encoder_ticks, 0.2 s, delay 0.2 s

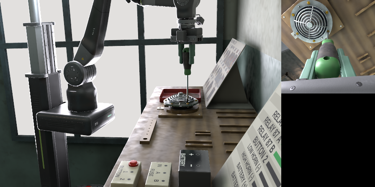R joints 4 33 63 0 84 -76, 603 -101 220, 1 0 -100, 95 -31 0, 31. Torso joints 424. Base. Camera 893 -1253 378, -38 90 -23, 93 38 -4
2093,2426,2762,2051,3000,1183,31,424,0,0,2048

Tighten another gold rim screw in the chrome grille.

2088,2425,2770,2048,2999,1762,21,424,0,0,2048
